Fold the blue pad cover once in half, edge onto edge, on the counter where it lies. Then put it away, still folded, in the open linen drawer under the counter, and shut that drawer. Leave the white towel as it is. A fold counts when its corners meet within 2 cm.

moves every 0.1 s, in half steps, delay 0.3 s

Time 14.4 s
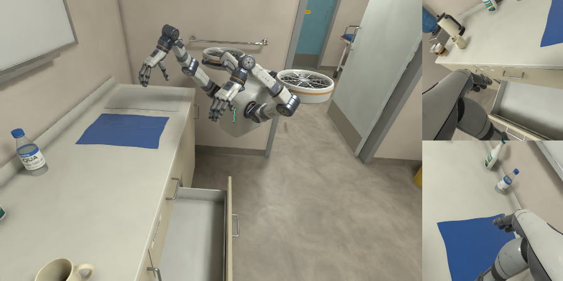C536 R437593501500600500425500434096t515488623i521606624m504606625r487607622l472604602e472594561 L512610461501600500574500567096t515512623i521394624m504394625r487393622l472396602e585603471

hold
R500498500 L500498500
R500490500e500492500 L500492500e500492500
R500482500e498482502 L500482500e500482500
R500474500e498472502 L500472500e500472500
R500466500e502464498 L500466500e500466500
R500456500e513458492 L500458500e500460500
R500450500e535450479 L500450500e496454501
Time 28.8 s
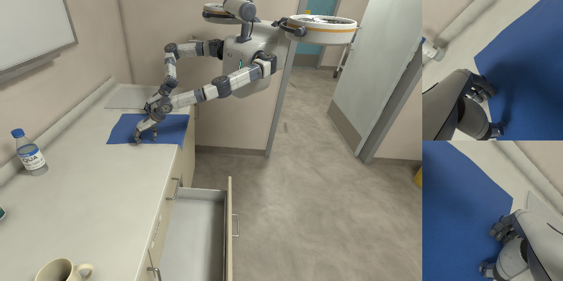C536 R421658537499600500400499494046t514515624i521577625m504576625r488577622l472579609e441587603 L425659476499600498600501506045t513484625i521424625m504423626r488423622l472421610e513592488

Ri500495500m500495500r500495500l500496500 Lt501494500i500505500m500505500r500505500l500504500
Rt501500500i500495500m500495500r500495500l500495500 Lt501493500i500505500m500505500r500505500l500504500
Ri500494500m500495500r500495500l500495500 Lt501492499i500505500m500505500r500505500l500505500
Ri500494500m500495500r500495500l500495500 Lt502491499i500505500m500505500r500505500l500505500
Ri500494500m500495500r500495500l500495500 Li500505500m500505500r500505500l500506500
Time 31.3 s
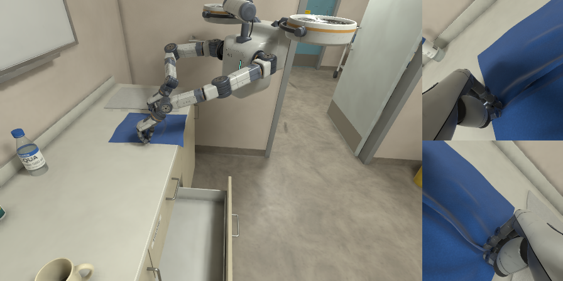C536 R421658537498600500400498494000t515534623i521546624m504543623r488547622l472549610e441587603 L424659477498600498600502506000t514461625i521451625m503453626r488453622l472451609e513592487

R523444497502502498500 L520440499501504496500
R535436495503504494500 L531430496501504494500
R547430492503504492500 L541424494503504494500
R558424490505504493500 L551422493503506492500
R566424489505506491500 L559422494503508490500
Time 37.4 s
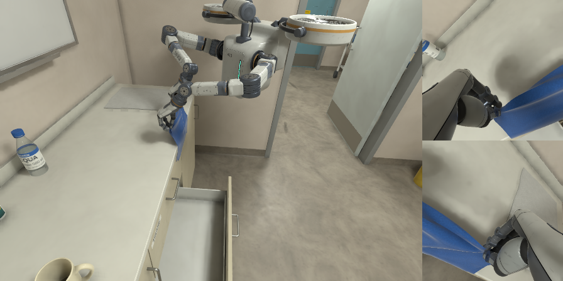C536 R456640536515599506401515508000t515534623i521546624m504543623r488547622l472549610e441560584 L452640475507600500600493494000t514460625i521450625m503452626r488453622l472451609e538579462

R444522511495500507500e497536540 L442524510496494516500
R444520511495500507500e499526536 L444524511496496514500
R444518512495500507500 L444522511494496513500
R444520512495500507500 L444524511494494513500
R446518511495500505500 L446524509496494514500
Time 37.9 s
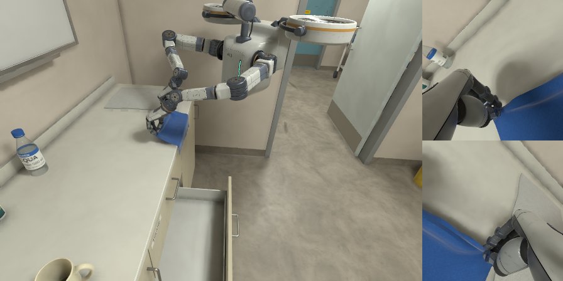C536 R437648539508600501401508507000t515534623i521546624m504543623r488547622l472549610e440568596 L434649479493600494600507500000t514460625i521450625m503452626r488453622l472451609e527586470

R450516509495500505500e502516518 L450520509496496514500
R458514508497500506500e501520520 L456516508496496512500
R471510506497498504500e502516514 L469512506497496508500
R481506504t504533484 L482510502497498504500t507460477i497523488
R490502501498500502500t503525490i498490494m500500498r499505500l499505500 Lt505471485i498514493m502505495r499495500l499495501
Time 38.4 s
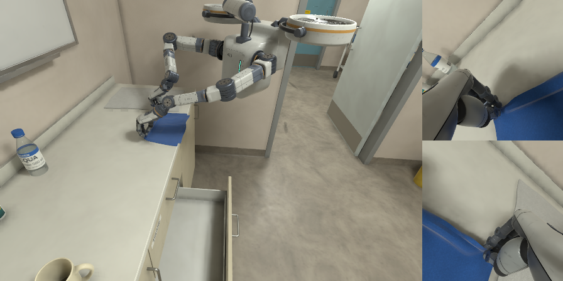C536 R422653542503600497400503507000t515534623i521546624m504543624r488547622l472549610e440573602 L419655482482598490598519503000t514460625i521450625m503452626r488453622l472451609e517592482

Rt501506499i499508501m500515502r500510500l499511501 L496500499t502495496i499496499m500489500r499486501l499487501
Rt499493501i500519501m500520502r499522502l499517500 L498500500t501512500i500485501m501485500r500483500l500481501
Rt499489502i499519501m500516501r500516500l501514500 Lt501516501i500483500m500487500r501489500l501485500
Rt499487502i499515500m500512500r500508499l501507499 Lt501517502i500486500m500488500r501492499l502493499
Rt500495501i499506500m500506500r501502499l501505499 Lt500507500i500495499m500494499l501497499
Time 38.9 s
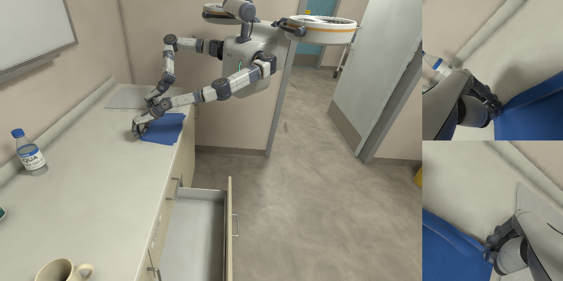C536 R417655543501600495400501506000t516537622i522549625m504548624r487552622l472554610e440575605 L414656482479597488597522504000t514459624i521448626m504449625r487447622l471446610e513595488

Ri500501500 Lm500497500
R500498500t500498500i500502500m500504500r500504500l500505500 Lt500502500i500498500m500497500r500496500l500496500
R500494500 L500494500
R500488500t500495500i500505500m500505500r500505500l500505500 L500488500t500506500i500494500m500494500r500493500l500493500
R502478500t500494500i500505500m500506500r500506500l500506500 L500478500t500506500i500495500m500494500r500494500l500494500
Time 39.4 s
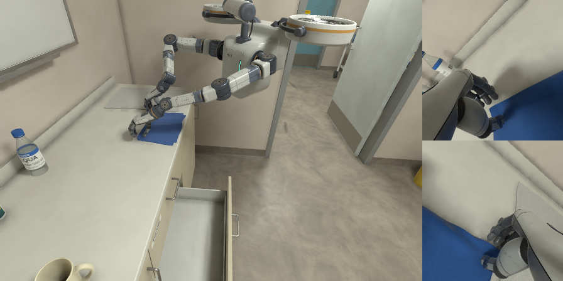C536 R417655543501600495400501506027t515526624i521568625m504567625r488567622l472569609e440575605 L414657482478597488597522504027t515474624i521432625m504432625r488433621l473431609e513595489

R504468501t500494500i500505500 L504468501t500505500i500495500r500495500l500495500
R518464498t500493500i500506500m500506500r500506500l500506500 L518462498t500506500i500495500m500495500r500495500l500495500
R533464498 L533464498i500496500m500496500l500496500
R534472499 L536472499
R527480498 L530480500
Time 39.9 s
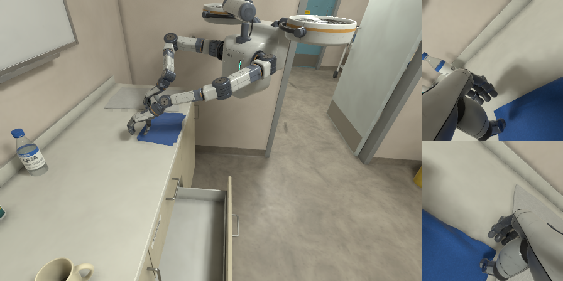C536 R418651543501600495400501506038t515520624i521574625m504574625r488574622l472576609e441573606 L414653483478597488597522504039t515480624i521426625m504426625r488425621l473423609e514592486

R514490498 L516490500
hold
L500500500500500500500
hold
hold
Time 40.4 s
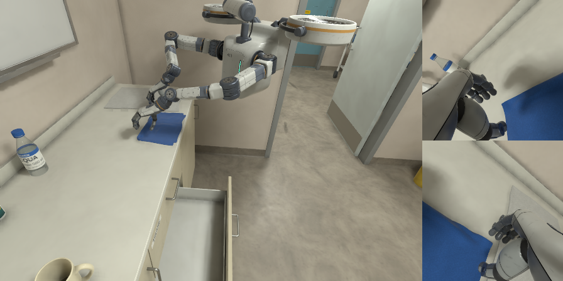C536 R425644542501600495400501506049t515515624i521579625m504579625r488579622l472581609e441571607 L422645482478597488597523504048t515485624i521422625m504421625r488421621l472419609e521588475

R516504500502500502500
R534508501503498506500
R561514498505496509500
R581520497507496511500
R595524497508496515500
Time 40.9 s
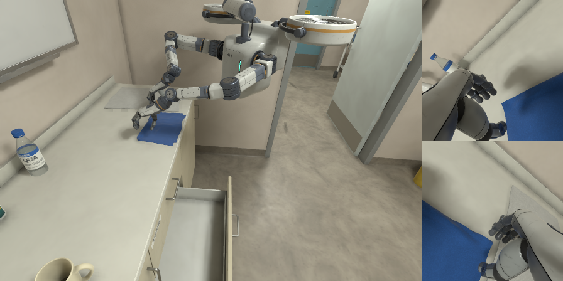C536 R426644542500600495400501507049t515515624i521579625m504579625r488579622l472581609e441571606 L422645482478597488597523505049t515485624i521422625m504421625r488421621l472419609e521588475

R595524497508494515500
R583526499509494511500
R563526499507496509500
R536522499
R514518500
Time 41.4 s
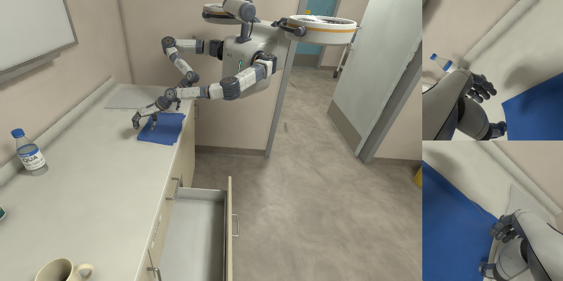C536 R447649542488599501401488502049t515515624i521579625m504579625r488579622l472581609e439577589 L422645482478597488597523504049t515485624i521422625m504421625r488421621l472419609e521588475

R504510501500500500500
hold
hold
R501500496
R501502492
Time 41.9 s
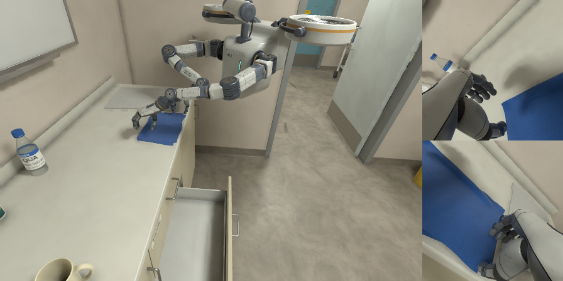C536 R457654542484599503401484500049t515515624i521579625m504579625r488579622l472581609e441584578 L422645482478597488597523504049t515485624i521422625m504421625r488421621l472419609e521588475

R501508492
R501512494
R501514496
R500514498
hold
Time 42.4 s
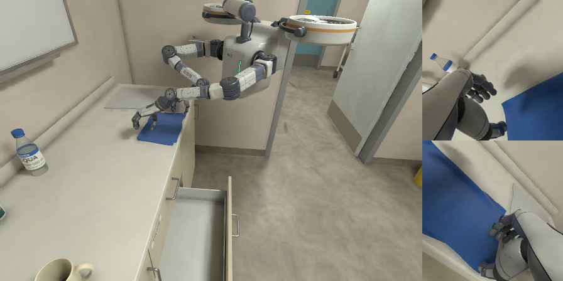C536 R457655541484599504401484500049t515515624i521579625m504579625r488579622l472581609e441584577 L422645482478597488597523504049t515485624i521422625m504421625r488421621l472419609e521588475

hold
hold
R497506504t502499500
R497506508
R494506511
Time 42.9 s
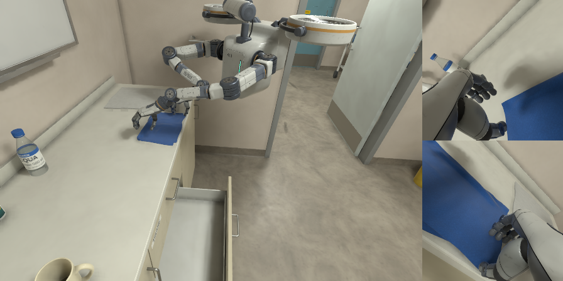C536 R457657540484599503401484500048t514515624i521579625m504579625r488579622l472581609e442585576 L422645482478597488597523504049t515485624i521422625m504421625r488421621l472419609e521588475

R494506515t501499501
R494506517
R493506519t498500501
R491506519
R494506517t496500500
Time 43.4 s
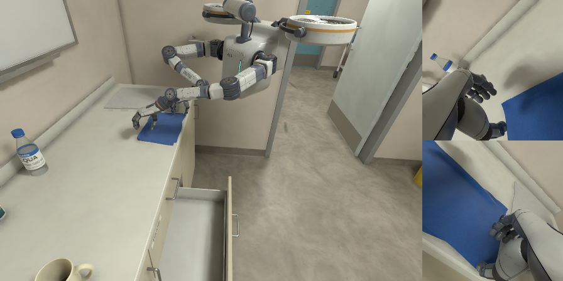C536 R456657542485599503401485500049t518514624i521579625m504579625r488579622l472581609e441585578 L422645482478597488597523504049t515485624i521422625m504421625r488421621l472419609e521588475

R494506515t495500500
R496506514
Rt496499500
hold
hold
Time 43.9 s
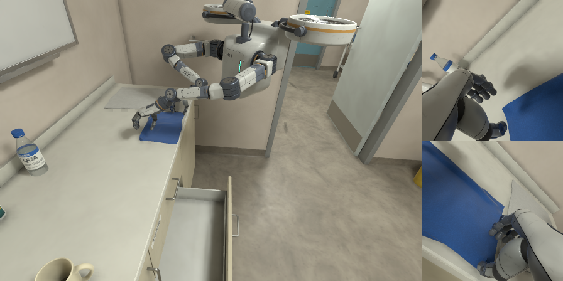C536 R455657546485599503401485500048t516516625i521579625m504579625r488579622l472581609e440584582 L422645482478597488597523504049t515485624i521422625m504421625r488421621l472419609e521588475

hold
R499498504t497498499
R497492504502500500500t497494499i500503500m500503500r500504500l500504500
R496484501502500500500t499494499
R494482501502498498500t502494500i500506500m500506500r500506500l500505500
R490488503505496497500i500505500m500505500l501502500
R485496504507494495500t502496501i500505500m500505500r500505500l500504500
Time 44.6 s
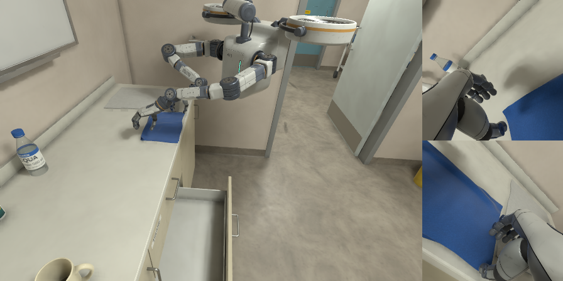C536 R454656547485599504401485500051t513514624i521579625m504579625r488580622l472582609e440583583 L422645482478597488597523504049t515485624i521422625m504421625r488421621l472419609e521588475

R483500506509494495500t501495500i500505500m500505500r500505500l501502500
R483500506507494495500i500505500m500505500r500505500l500502500
R483500506507494495500t500494500i500506500m500506500r500506500l500506498
R483500506507494495500m500505500
R483502506507494495500t500494500i500506500m500506500r500506500l500507497
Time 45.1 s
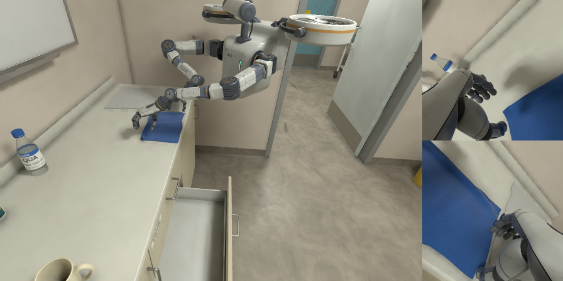C536 R451653548488599508401488495066t515506624i521587625m504587625r487588622l472589609e439579587 L422645482478597488597523504049t515485624i521422625m504421625r488421621l472419609e521588475

R483502504507494495500t500495500i500505500m500505500r500505500e500484512
R483502504506496497500t500496500i500504500m500504500r500504500l500504498 Le498508502
R485502504506496497500i500502500
R492504503
R496504501
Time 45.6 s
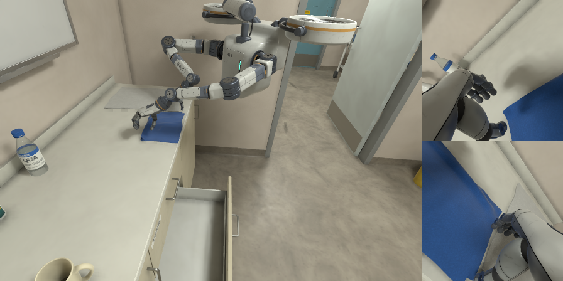C536 R447654549492599514401493489084t515497624i521596625m504596625r487597622l473596606e439575592 L422645482478597488597523505049t515485624i521422625m504421625r488421621l472419609e521588475

R500506502
R500504500
hold
hold
hold
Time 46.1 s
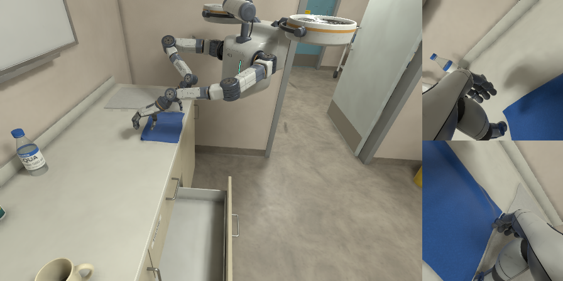C536 R445655550493598517401495487088t515495624i521598625m504598625r487599622l473597606e439574594 L422645482478597488597523504049t515485624i521422625m504421625r488421621l472419609e521589475

R500508500
R498514498
R498516498
R500514498
hold
R500504500t501498500i500502500m500502500r500502500l499503498
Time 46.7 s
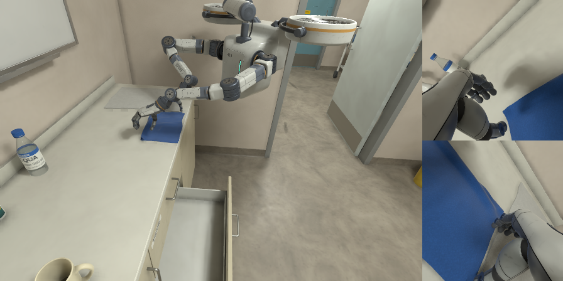C536 R445656550493598517401495487088t515495624i521598625m504598625r487599622l473597606e439575593 L422645482478597488597523505049t515485624i521422625m504421625r488421621l472419609e521589475

R498504502
R498504502500502500500t502495500i500503500m500504500r500504500l499505498
R498504502
R498504502500502500500t503495499i500503500m500504500r500504499l499506497
R498502502500504500500t503496499
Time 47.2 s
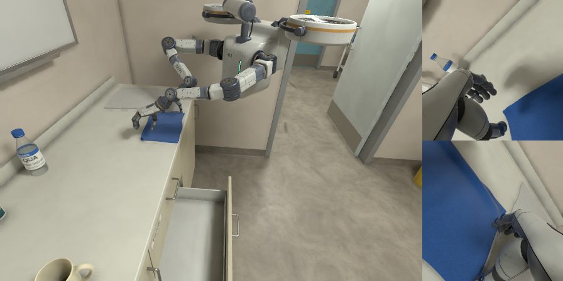C536 R444658549493598517401495487091t514494624i521600625m504599625r487600622l473597606e439576592 L422645482478597488597523505049t515485624i521422625m504421625r488421621l472419609e521589475

R498502502t503495498i500502499m500503500r500503500l500503498
R498502502502504500500t503496498l500502499
R498502502i500503499
R498502502i500505498
Rt501501500
